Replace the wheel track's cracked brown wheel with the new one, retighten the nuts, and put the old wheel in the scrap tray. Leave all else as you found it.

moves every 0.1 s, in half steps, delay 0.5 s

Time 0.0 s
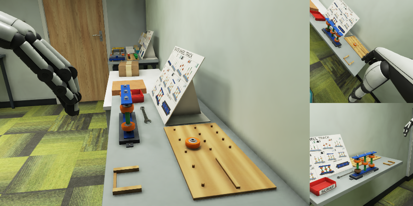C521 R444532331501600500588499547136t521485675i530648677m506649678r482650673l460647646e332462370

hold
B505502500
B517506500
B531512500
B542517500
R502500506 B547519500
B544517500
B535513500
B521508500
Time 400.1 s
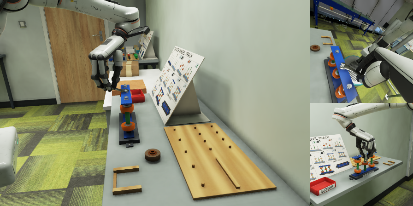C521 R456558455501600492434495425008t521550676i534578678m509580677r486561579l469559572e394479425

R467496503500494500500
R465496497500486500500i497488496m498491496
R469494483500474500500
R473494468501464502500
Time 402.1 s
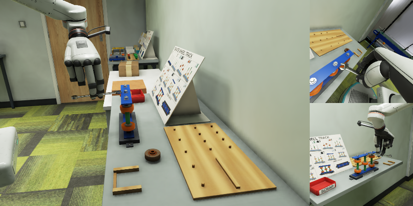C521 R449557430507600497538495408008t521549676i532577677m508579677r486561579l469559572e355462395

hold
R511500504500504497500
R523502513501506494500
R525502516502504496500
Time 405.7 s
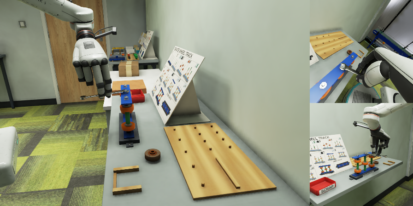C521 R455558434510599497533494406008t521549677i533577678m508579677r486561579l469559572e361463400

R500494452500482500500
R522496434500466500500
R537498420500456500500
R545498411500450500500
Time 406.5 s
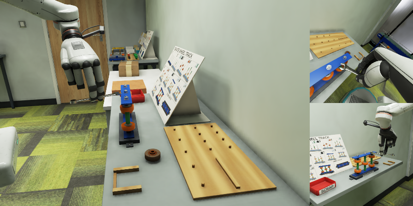C521 R452557418510599500553495415008t521549677i533577678m508578677r486561579l469559572e343463386

R518502504499488496500
R511502511
hold
hold
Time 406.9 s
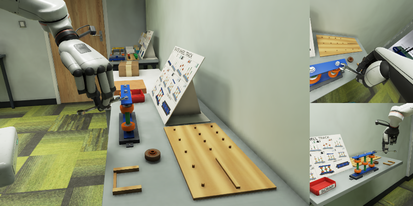C521 R461557403508600504577496436008t521549677i533577678m508578677r486561579l469559572e334464386

hold
hold
hold
hold
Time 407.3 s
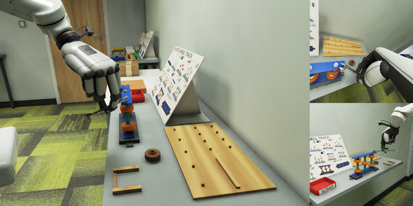C521 R465557401509600504584495445008t521549677i533577678m508578677r486561579l469559572e334464387

R500500500
R501500502
hold
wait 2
R495498504500508500500
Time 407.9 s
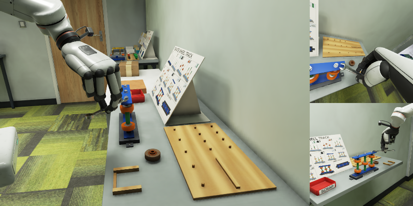C521 R465557401510599504583494445008t521549677i533577678m508578677r486561579l469559572e334464387

R492498509502514499500
R495500517502512499500
R502500522500506500500t502521493i498489495m500491496
R507500522
R508500519
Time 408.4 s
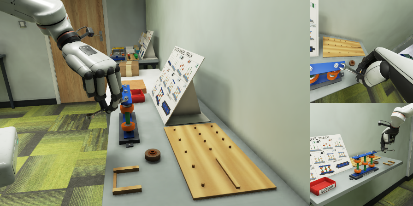C521 R465557401509599504583494445008t521549677i533577678m508578677r486561579l469559572e334464387

R504500512
hold
R495498504500508500500
R491500507500516500500
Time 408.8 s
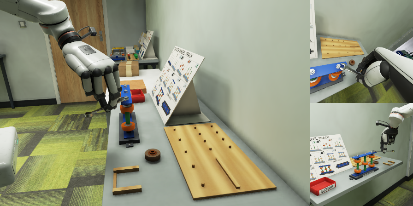C521 R465557404511599504579494438008t521549677i533577677m508578677r486561579l469559572e336464386

R487500510500524500500
R485500514500528500500
R484500515500530500500
R485500517500532500500
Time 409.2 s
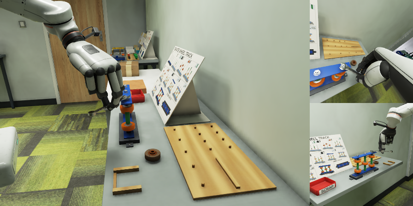C521 R465557407510599504579494438008t521549677i533577677m509579677r486561579l469559572e338463387

R485500520501532502500
R486500518500530503500
R491500512500518503500
hold
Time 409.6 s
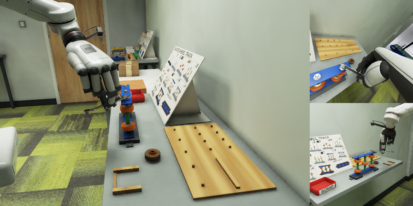C521 R463557409511599502567494426008t520549677i533577677m509579677r486561579l469559572e342463387

R498500504t504519494m499488495
hold
hold
R497500505500506500500
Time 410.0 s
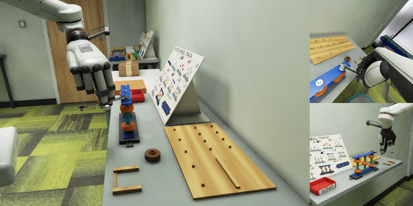C521 R460557412512599499548494412008t520550676i533577677m509580678r486561579l469559572e348462390

R496500508500510500500
hold
hold
hold
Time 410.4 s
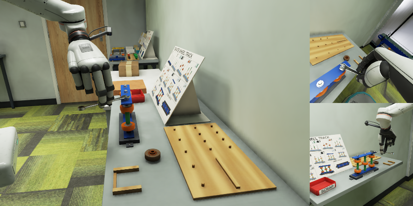C521 R459557413511599499546494411008t520550676i533577677m509580678r486561579l469559572e350462390

R498498507503506500500
R495498509503510500500
R496500508
R499500506500502500500m499487494
